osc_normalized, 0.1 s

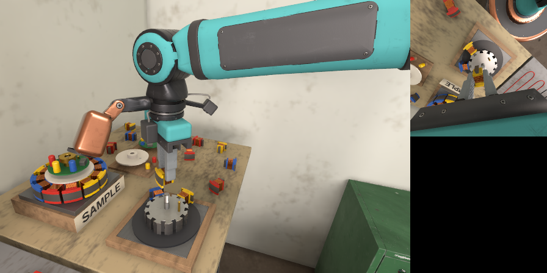R 497 55 137, 0 0 -100, -92 39 0, 20. Base. Camera 215 364 408, 49 -77 -42, -83 -56 6

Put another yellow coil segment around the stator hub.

[-0.011, 0.069, -0.020, 0.002, -0.006, 0.122, 1.00, 0.000, 0.000, 0.000]
